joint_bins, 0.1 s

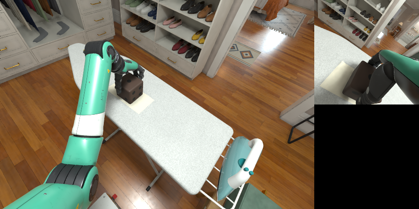R joints -39 25 93 -20 -87 30, 636 376 963, 0 0 -100, 100 6 0, 107, tips 21 -4 153, 30 124 154, 6 123 155. Camera 312 -24 1477, 51 34 -79, 66 -75 11

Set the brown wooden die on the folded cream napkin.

128 128 128 128 128 128 251 128 128 128 128 128 128 128 128 128
